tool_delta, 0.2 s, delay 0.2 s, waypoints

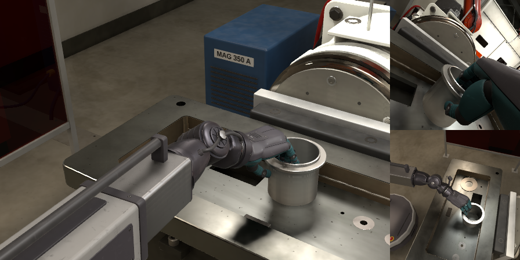R 128 628 912, 33 90 27, 70 -43 57, 18, tips 15 32 122, 21 68 123, 4 63 123, -12 60 120, -27 75 108. Camera 704, -2 51 86, 100 4 0

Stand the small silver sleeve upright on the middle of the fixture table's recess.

R500501499501501499493t500503500i500501500m500493500r500494500l500500500
